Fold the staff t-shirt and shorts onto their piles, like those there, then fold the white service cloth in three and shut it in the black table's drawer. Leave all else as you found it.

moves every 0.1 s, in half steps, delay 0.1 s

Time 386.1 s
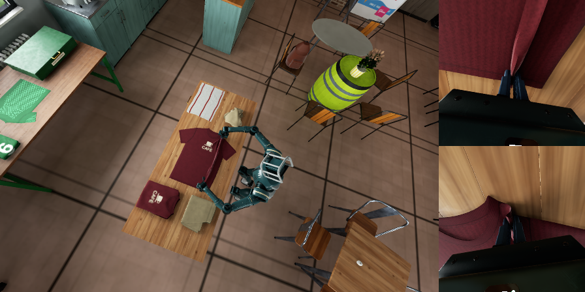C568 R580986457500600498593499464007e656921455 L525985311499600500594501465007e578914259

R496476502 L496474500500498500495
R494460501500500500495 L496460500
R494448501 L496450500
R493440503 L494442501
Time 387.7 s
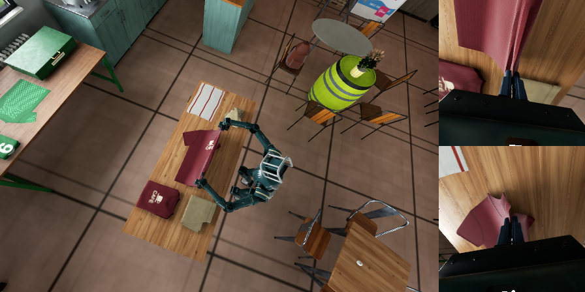C568 R570939461490599503593510464004e650901451 L516938314489599504593512466005e578897262

R485448509 L482448505503500507500
R486456508502500504500 L485458505501500506500
R490468505502500504500 L488470504
R491476504502500504500 L491478504501500503500
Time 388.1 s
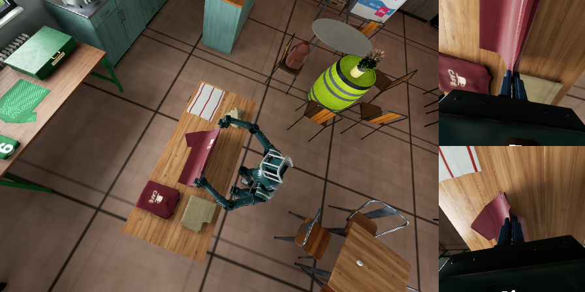C568 R567929462487599505592514464004e647895447 L513928315485599506593516466005e578892266

L494488501
hold
R500500500
hold
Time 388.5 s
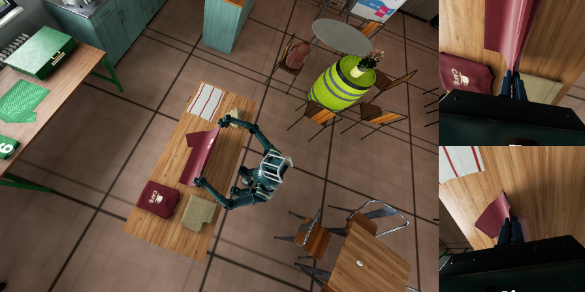C568 R566926463485599506592516464004e646894446 L511925315484599506593517466005e578891268

hold
R503506499501500503500 L503506499501500503500
R506512499502500504500 L507512497502500504500
R509518496503500507500 L509518496503500507500
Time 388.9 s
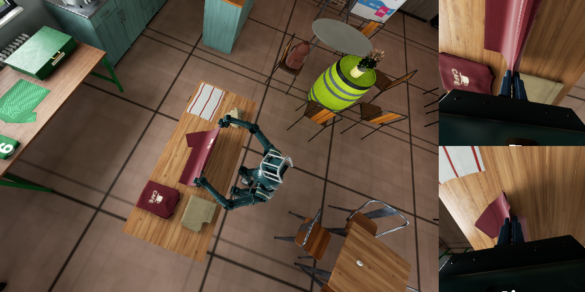C568 R566927463484599506592517464004e647894447 L512926315483598506592518466005e578891267

R513524494502500508500 L512526496504500509500
R519532493502500511500 L516534494504500512500
R521536492504500512500 L520536491504500512500
R524538492506500513500 L523538491506500513500
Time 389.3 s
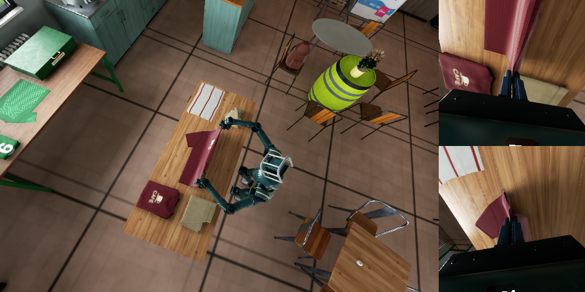C568 R570933461478597508590524465004e655898454 L515933314476597509591526467005e580894258

R524536492506500513500 L523538491506502513500
R524536492506500513500 L524538492506502513500
R524536492503500514500 L524536492506500513500
R524538492503500514500 L525538490506500513500e525512457
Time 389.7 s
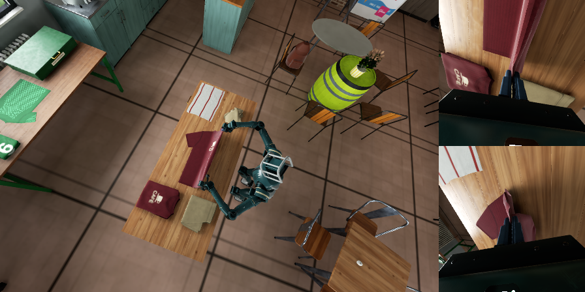C568 R575941459468594513587535466004e666904460 L520941312466593513587536467005e584899247

R524536492506500513500 L525538490506500513500
R525534490506500513500 L525536490504500512500
R526534488504500512500 L526538488505500510500
R528534489502500511500 L526536488505500510500
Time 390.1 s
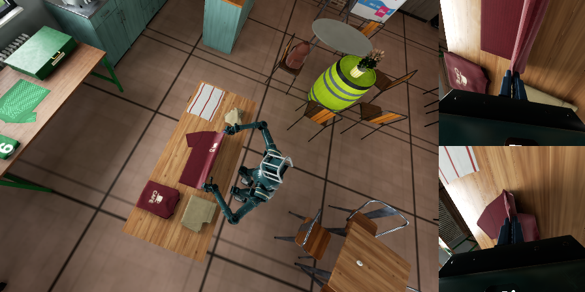C568 R580948457459590516583545467004e676908464 L525949310458589516584545469005e589903239

R529536492505500510500 L527534487504500512500
R529536492505500510500 L529532488504500512500
R530534490504500512500 L529532488505500510500
R531532489504500512500 L529534488505500510500
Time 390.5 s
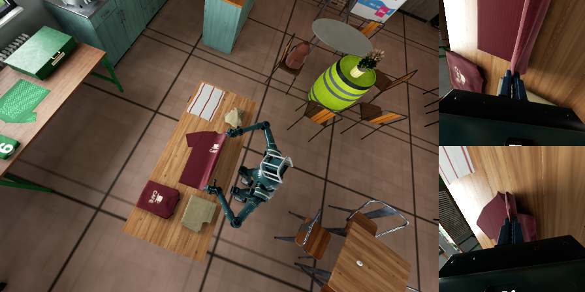C568 R586956455451585519579552469004e685912467 L532956307450585520579553471005e595907232

R531530489505500510500e540504504 L529532488504500512500
R532530487505500510500 L532530487504500512500
R532528487504500509500 L534528488504500509500
R535528486 L535526489
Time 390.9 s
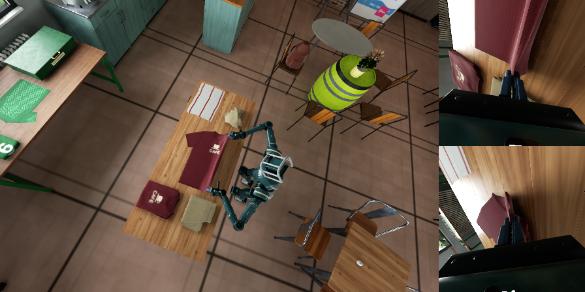C568 R593962452444580522575560471004e694914467 L538963305443579522575561473005e601910226

R536526488501500503500 L535526486501500503500
R537526486501500503500 L537526486
R538526484 L540524485502500504500
R538524484502500501500 L538524484
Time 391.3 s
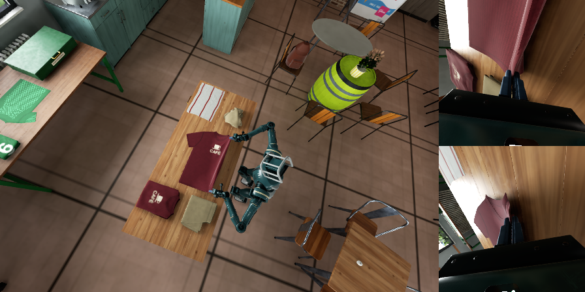C568 R601968449442579522573562471004e701916467 L546969302442578523573563473005e607912221

R539522487502500501500 L538522484
R534518488 L534518488
R528514489501500503500 L528516489502500501500
R523510491 L521512490
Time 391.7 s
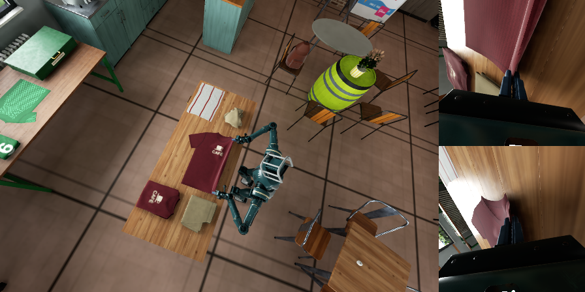C568 R609972446442578523573563472004e707916467 L554973299441577524572564474005e612913218

R518508495 L516508494
R508504498 L508502498499500502500
L503500499
hold
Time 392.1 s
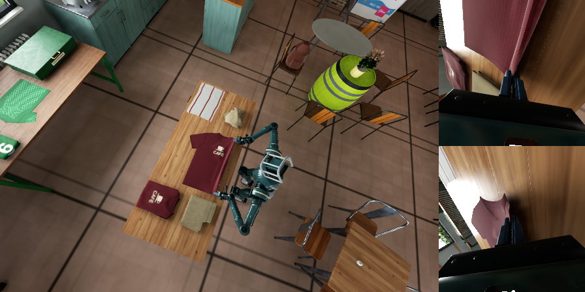C568 R612974445441577523572563472004e710916466 L557975298440577524572564474005e615913216

hold
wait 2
R506504499 L504504498
R511510498 L509510496
R518516497501500503500 L516514494501500503500
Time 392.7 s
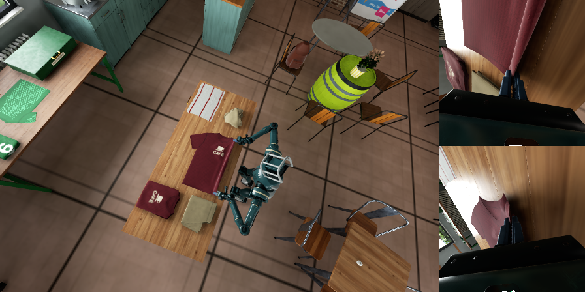C568 R613975445441577523572563472004e710917466 L558975298440577524572564474005e615913216

R522518495 L523516491502500504500
R526518493502500504500 L524516489
R526516493 L524514489501500503500
R526514493501500503500 L525514490
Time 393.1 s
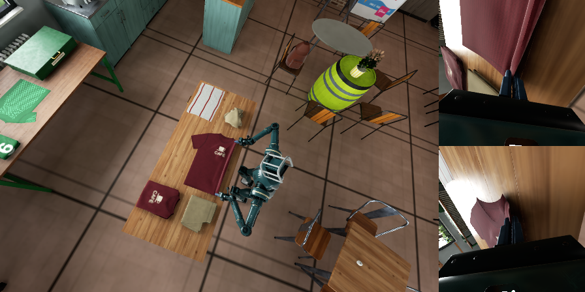C568 R618978443439576524571565473004e714917466 L562979296439575525571566475005e618913215

R527512491 L526514488502500501500
R530510490 L526512488
R529510492 L526510488
R523508493 L516506494
